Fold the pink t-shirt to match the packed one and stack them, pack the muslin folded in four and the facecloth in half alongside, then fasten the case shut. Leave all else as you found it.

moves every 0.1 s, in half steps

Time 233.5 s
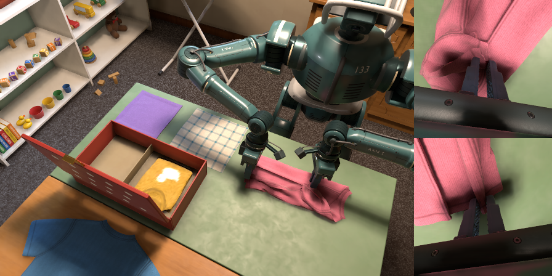C552 R532733387489596475461473412017e485665452 L585732377491598480514521597017e658672359

R505500507512500494500 L502500507508500496500
R504500508512500494505 L501500508508500496505
R504500508511500496500 L501500508508500496500
R504500508511500496505e505490494 L501500508508500496505
R504500508509500495500e504492495 L502500510508500496500
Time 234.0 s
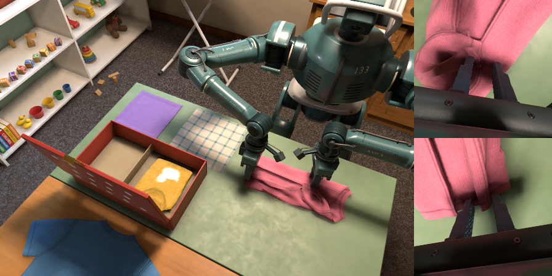C552 R533733389494599486460484410029e486664450 L585732380495599488515513598029e658673359

R504500508509500495503 L502498510508500496504
R504500511511500496500 L501498511508500496500
R504500511511500496500 L503502512508500496500
R506498512508500496500 L503500515507500498500
R506500515507500498500 L503498518505500497500
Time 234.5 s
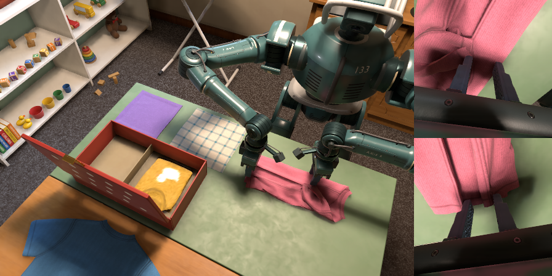C552 R534733392497600494460494409032e486663450 L586731383498600495515506599033e657674359

R506498515507500498500 L503498518504500498500
R507498513505500497500 L502500517504500498500
R505496509505500497500 L502500514504500498500
R502496507507500498500 L500496510504500498500
R500492503 L498492506
